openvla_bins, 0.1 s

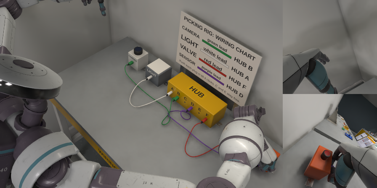R 483 294 1311, 1 67 75, 55 62 -56, 0, tips 19 45 132, 27 70 136, 9 55 79. L -242 -459 1674, 1 67 75, 66 55 -50, 119, tips 22 14 152, 30 -130 154, 6 -130 154. Base. Camera 1209, 0 -67 -74

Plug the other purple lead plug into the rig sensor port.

127 129 127 128 128 128 0 125 122 131 126 135 132 128 128 128 128 128 128 128 128 128 255 128 128 128 128 128 128 128 128 128 128 128 128
